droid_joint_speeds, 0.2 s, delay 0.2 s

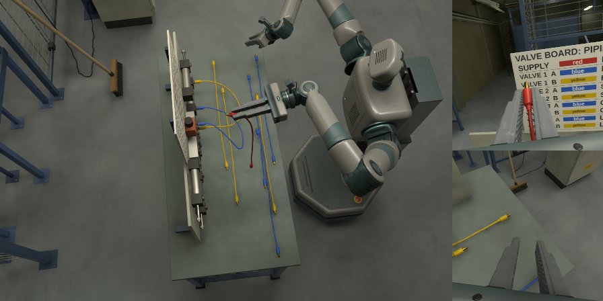R joints 127 73 -121 140 -119 94 -74, 514 -458 1068, 50 -40 -76, -66 -75 -4, 26. L joints 147 31 -108 119 -128 83 -83, 650 145 1479, 99 13 -9, 13 -99 0, 15. Torso joints 696. Base. Camera 706 783 2715, -1 -38 -93, -99 11 -4

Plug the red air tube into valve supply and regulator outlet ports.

[0.00, 0.00, 0.00, 0.00, 0.00, 0.00, 0.00, 0.79, -0.07, -0.25, 0.04, -0.07, 0.00, 0.12, 0.15, 1.00, 0.000, 0.000, 0.000, 0.00]
